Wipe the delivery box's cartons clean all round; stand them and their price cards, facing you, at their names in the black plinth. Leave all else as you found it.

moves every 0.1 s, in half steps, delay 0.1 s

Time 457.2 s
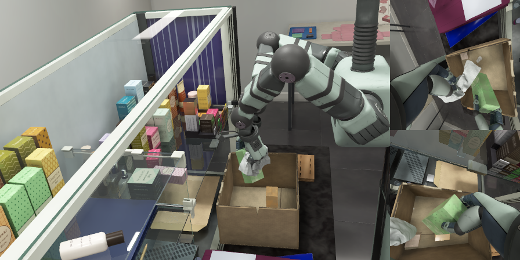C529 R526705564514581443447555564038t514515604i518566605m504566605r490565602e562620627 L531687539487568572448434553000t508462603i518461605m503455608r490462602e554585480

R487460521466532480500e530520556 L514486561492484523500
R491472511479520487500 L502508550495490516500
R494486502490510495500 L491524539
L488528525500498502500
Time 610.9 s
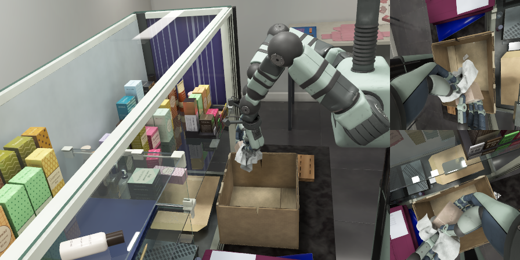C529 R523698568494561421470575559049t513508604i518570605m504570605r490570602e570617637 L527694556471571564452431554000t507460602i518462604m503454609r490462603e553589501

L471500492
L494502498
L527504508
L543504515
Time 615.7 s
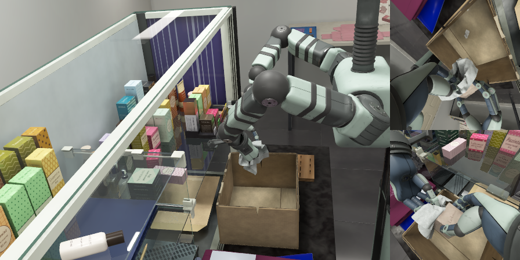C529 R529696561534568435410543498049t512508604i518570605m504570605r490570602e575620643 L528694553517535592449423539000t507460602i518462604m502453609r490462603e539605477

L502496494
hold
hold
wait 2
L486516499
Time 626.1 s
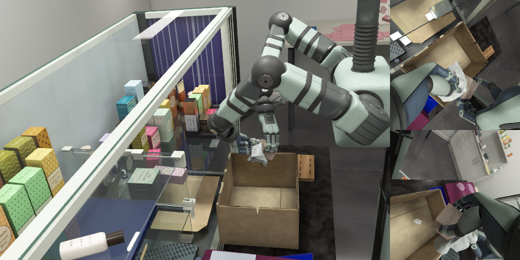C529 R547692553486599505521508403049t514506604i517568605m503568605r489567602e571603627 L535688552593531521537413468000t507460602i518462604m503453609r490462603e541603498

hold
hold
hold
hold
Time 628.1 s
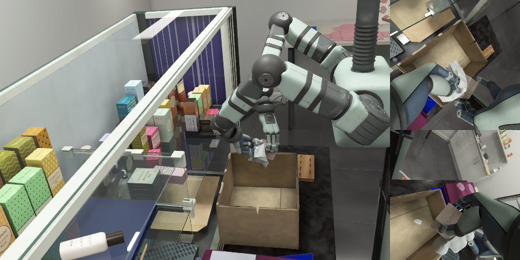C529 R547692553486599505521508403049t515506604i517568605m503568605r489567602e571603628 L537689552593531521537413468000t507460602i518462604m503453609r490462603e541602498

hold
hold
hold
hold
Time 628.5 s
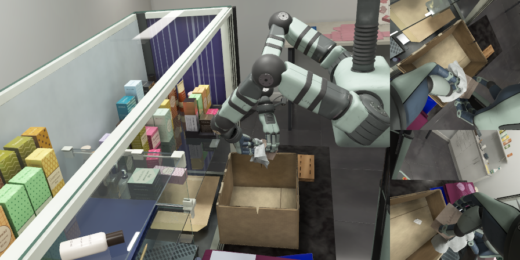C529 R548692553486599505521508403049t515506604i517568605m503568605r489567602e571603628 L537689552593531521537413468000t507460602i518462604m503453609r490462603e541602498

hold
Rt499536492r500496500
hold
hold
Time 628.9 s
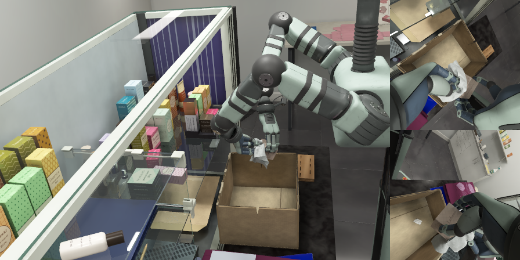C529 R548692553486599505521508403049t514506604i517568605m503568605r489568602e571603628 L537689552593531521537413468000t507460602i518462604m503453609r490462603e541602498

L498506522502500500500
L495512538
L501514510
L508512471
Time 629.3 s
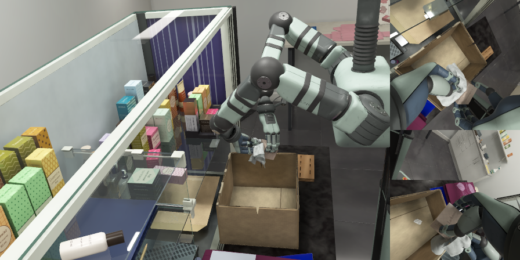C529 R548692553486599505521508403049t514506604i517568605m503568606r489568602e571603628 L536691557593531521537413467000t507460602i518462604m503453609r490462603e540605500

L512512451
L513510453
L505504488
L498500528
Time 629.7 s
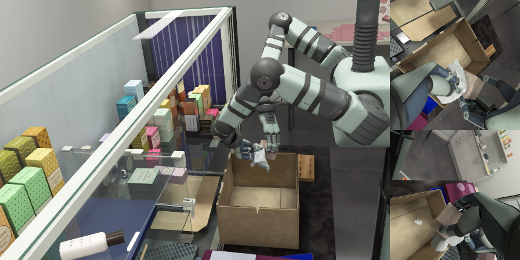C529 R548692553486599505521508403049t513506604i517568605m504568606r489568602e571603628 L537694549593531522537413467000t507460602i518462604m503453609r490462603e540604498

L496496548
Rt502536492m500489497r501495499 L495496544
R500498498 L505496508
L514494469
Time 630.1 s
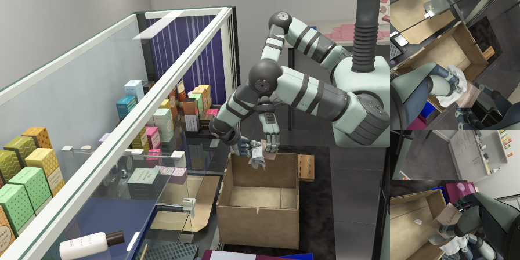C529 R548693554486599505521508403049t514506605i517568605m503568606r489567602e571603628 L535693557593531521537413467000t507460602i518462604m503453609r490462603e539606500

L518494449
L517494453
L509492491
L502490530
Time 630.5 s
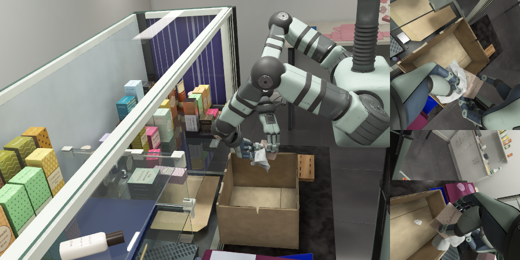C529 R548692553486599505521508403049t515506605i517568605m503568605r490567602e571603627 L537692548592531522537413467000t507460602i518462604m503453609r490462603e541603497

L500488548
Rt499536491 L495488546
L486486525
L474484500
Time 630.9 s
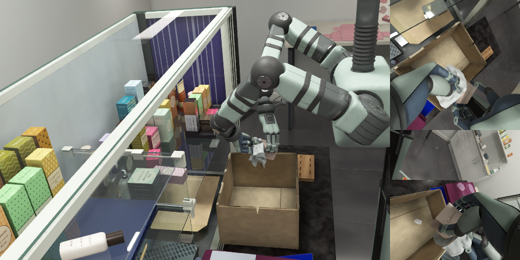C529 R547693553486599505521508403049t515506605i517568605m503568605r490567602e571603628 L536689558593531521537413467000t507460602i518462604m503453609r490462603e540604500

L465482489
L467484488
L481490493
L494496498
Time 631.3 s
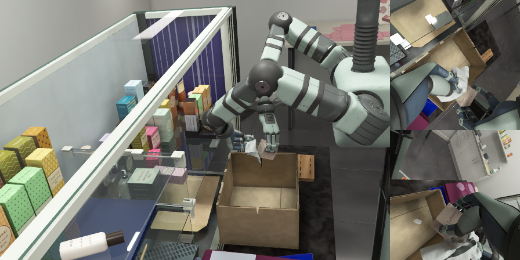C529 R547692553486599505521508403049t514506604i517568605m503568605r490567602e571603628 L529686556593531521537413467000t507460602i518462604m503453609r490462603e539606498

hold
hold
hold
hold
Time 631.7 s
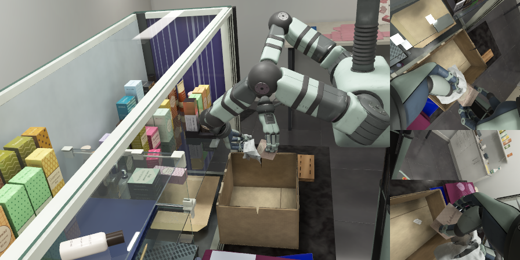C529 R547692553486599505521508403049t514506604i517568605m503568605r490567602e571603628 L528686556593531521537413467000t507460602i518462604m503453609r490462603e538607498

L502500498
R500500498
L502500498
hold
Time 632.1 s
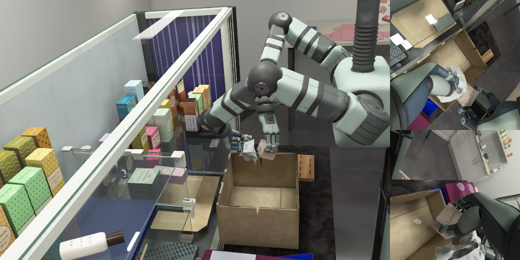C529 R547693553486599505521508403049t514506604i517568605m503568605r490567602e570603627 L528686556593531521537413467000t507460602i518462604m503453609r490462603e538607498

hold
hold
hold
hold
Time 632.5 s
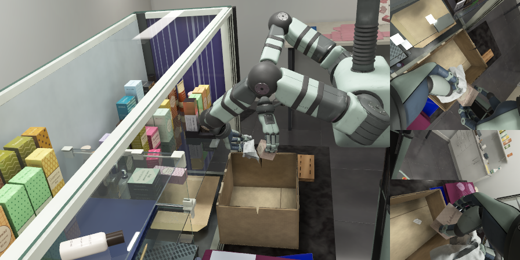C529 R547693553486599505521508403049t514506604i517568605m503568605r490567602e570603627 L528686556593531521537413467000t507460602i518462604m503453609r490462603e538607498

hold
hold
hold
hold
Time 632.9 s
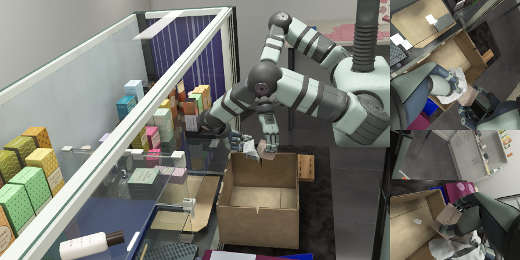C529 R547693553486599505521508403049t514506604i517568605m503568605r490567602e570603627 L528686556593531521537413467000t507460602i518462604m503453609r490462603e538607498

hold
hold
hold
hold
